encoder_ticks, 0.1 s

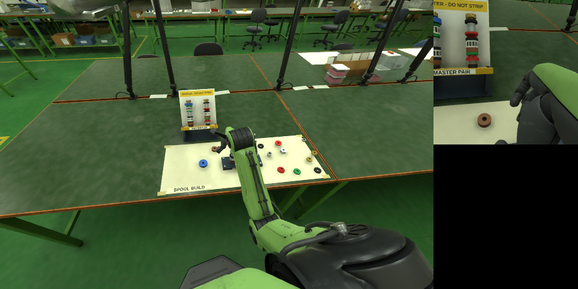R joints 17 7 118 -92 48, 563 -185 149, 27 34 -90, 78 -63 0, 31, tips 16 15 107, 16 79 107, 7 43 74, -10 40 66. Torso joints 649. Base. Head -18 48. Camera 125 -25 663, 64 -21 -74, -31 -95 0
2244,2123,3389,1007,2596,31,16,15,107,16,79,107,7,43,74,-10,40,66,649,0,0,2048,1842,2593

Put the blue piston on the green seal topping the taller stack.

2218,2070,3324,1103,2525,31,16,15,107,16,79,107,7,44,73,-10,40,66,649,0,0,2048,1844,2592
